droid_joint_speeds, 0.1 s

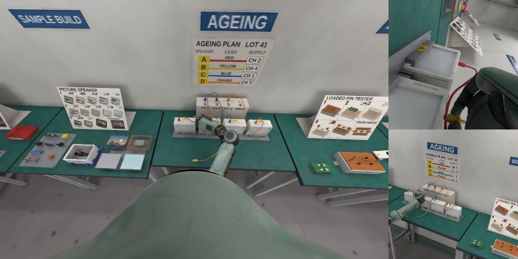R joints 28 7 102 69 -73 -135, 662 -76 911, 93 0 -37, 5 99 12, 0, tips 19 43 128, 24 67 132, 8 54 76, -14 51 67. Torso joints 605. Base. Camera 101 -1 1575, 58 -1 -81, -2 -100 0

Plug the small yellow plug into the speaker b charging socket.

[-0.08, -0.12, 0.16, -0.19, 0.27, 0.18, 1.00, 0.000, 0.000, 0.000, 0.000, 0.000, 0.000, 0.000, 0.000, 0.000, 0.000, 0.000, 0.000, 0.000, 0.000, 0.000, 0.00]
